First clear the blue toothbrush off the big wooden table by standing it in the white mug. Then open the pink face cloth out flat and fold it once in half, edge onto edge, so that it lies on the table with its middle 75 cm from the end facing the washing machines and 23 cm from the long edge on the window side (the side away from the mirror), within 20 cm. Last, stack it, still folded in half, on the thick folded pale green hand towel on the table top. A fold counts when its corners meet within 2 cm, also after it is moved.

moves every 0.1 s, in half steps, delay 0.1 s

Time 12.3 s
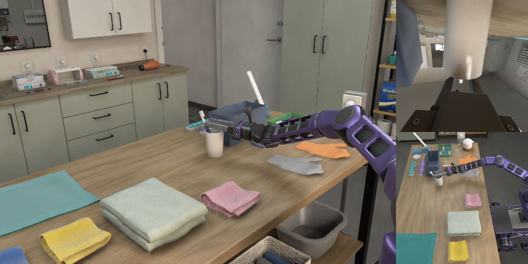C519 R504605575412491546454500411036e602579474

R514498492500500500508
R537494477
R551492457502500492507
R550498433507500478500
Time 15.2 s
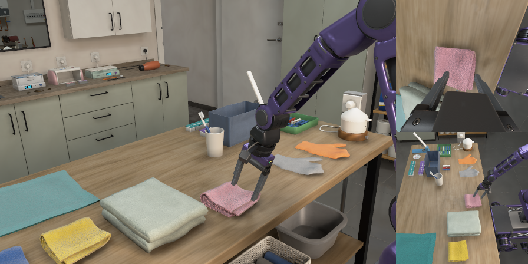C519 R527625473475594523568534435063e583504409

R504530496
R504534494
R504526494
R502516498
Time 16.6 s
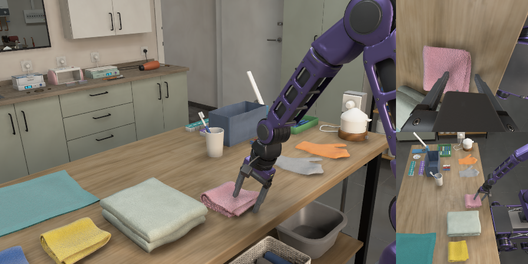C519 R528634472475594523568534435062e580507415

hold
hold
hold
hold
hold
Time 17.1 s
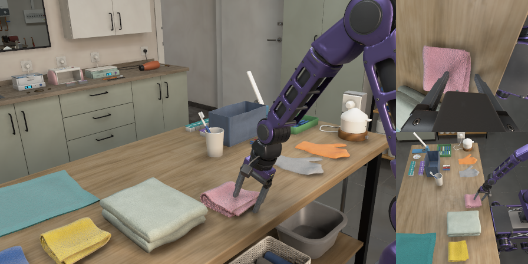C519 R528634472475594523568534435063e580507414

R498500502502498500489
R498502504502498500475
R498502504
R498502502500500502485
R498498502
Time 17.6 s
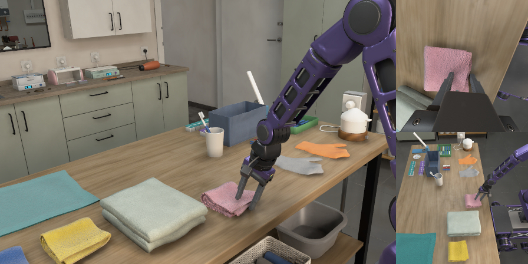C519 R528634473475594523569534436032e580507415

R498494502500500500490
R498492502500500500490
R500494500
R500496500
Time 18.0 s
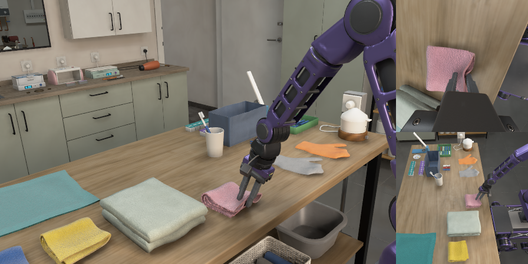C519 R528633473474594523569535436021e581506414

hold
hold
R500500502500500500490
hold
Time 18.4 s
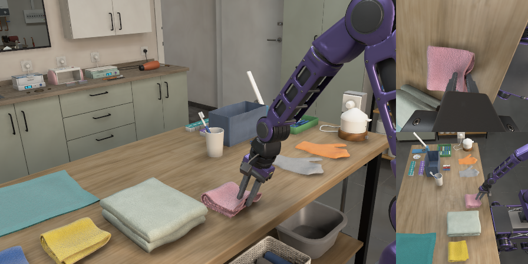C519 R528633473474594523569535436015e581506414

hold
hold
R500500500500500500494
R500500500500500500494
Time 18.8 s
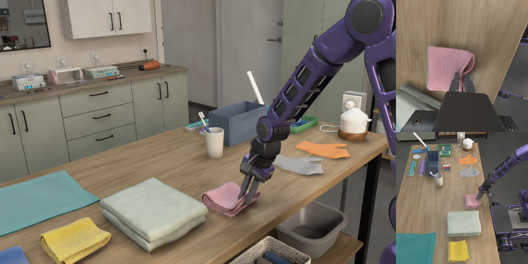C519 R528633473474594523569535436006e581506414

hold
hold
R500498500500500498500
R496492502496500494490
R494484506490500490500
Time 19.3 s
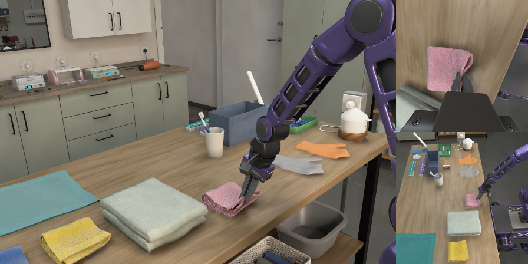C519 R527632473476594522569533436005e580506414

R492476510484500486500
R492472510484500484500
R494476506486500484500
R496484504490500488500
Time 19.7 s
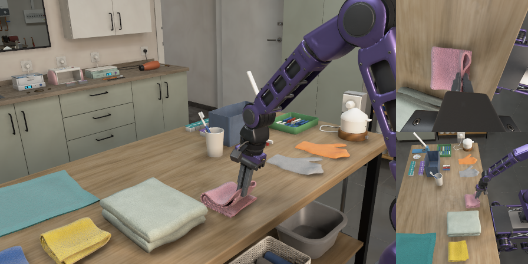C519 R526627475487598512572518433005e576508415

R498492504494500494500
hold
hold
hold
R492494508492500492500
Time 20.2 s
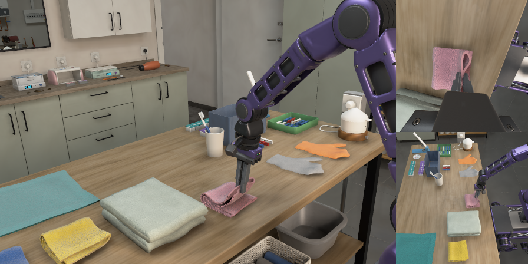C519 R525626475489599510573515433005e576508416

R481488517484500484500
R471486527479500477500
R469482531477500475500
R461484537475502473500
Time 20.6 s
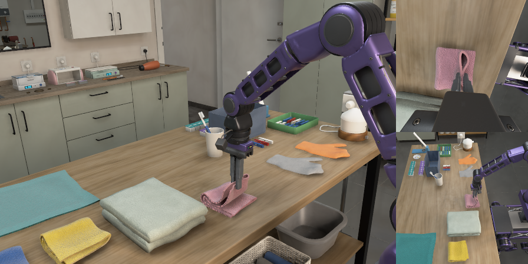C519 R521623479502600498574497432005e566516425

R457488543475502473500
R451494549479500477500
R446498552483500481500
R442508556
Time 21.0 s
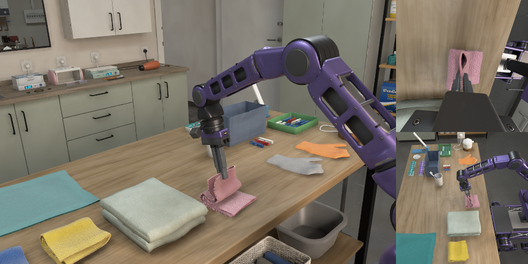C519 R511620489519596481571473434005e552537439

R436516562502500500500
R434526564510500508500
R436536562516500514500
R446542552516500516500
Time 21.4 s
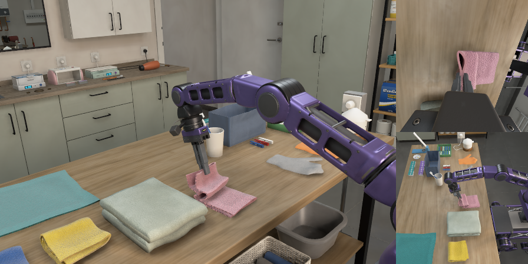C519 R497625501519597483571475434005e543559448

R457540541516500516500
R471534529512500512500
R481522517508500508500
R490512510506500506500
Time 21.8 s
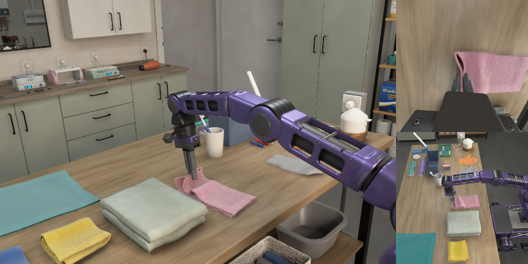C519 R489633509510599492573487432005e542565449

hold
R500506502
hold
hold
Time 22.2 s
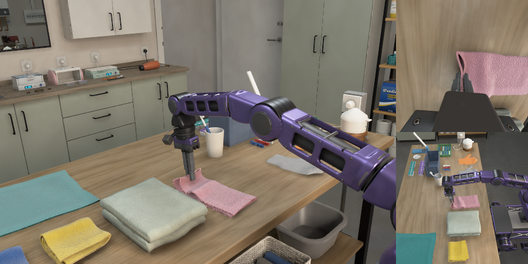C519 R488633510507600494573490432005e542564449

R500500500
hold
hold
hold
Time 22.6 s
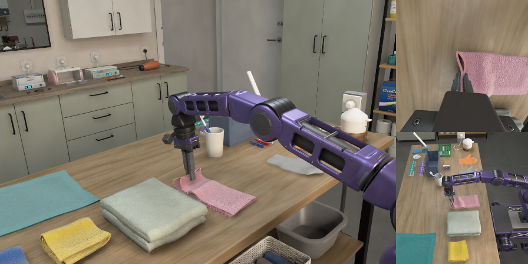C519 R488633510507600494573490432005e542564449

R500500500
hold
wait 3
R500500500
hold
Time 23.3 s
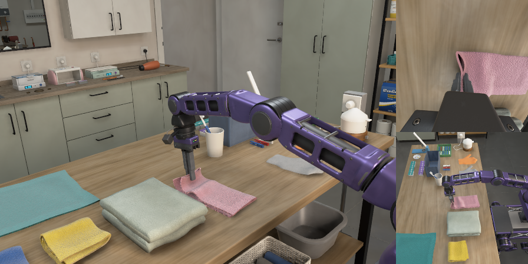C519 R488633510508600494573490432005e543563449

hold
hold
R500502500500500500513
hold
hold
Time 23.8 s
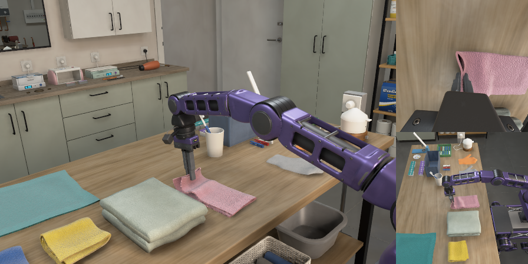C519 R488633509508600494573490432017e543563449

hold
R498494502502498502500
R494480504508494508500
R494468498512482512504
